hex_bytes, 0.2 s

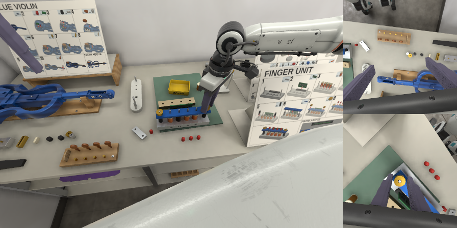R 144 406 343, 0 100 0, -66 0 -75, 36. L -357 163 227, 0 100 0, -93 0 -37, 128. Base. Head -22 53. Camera 509, 0 80 60, 100 0 0

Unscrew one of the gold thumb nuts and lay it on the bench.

8018017F5801800AA6B7D800800800800800800000800800800800800
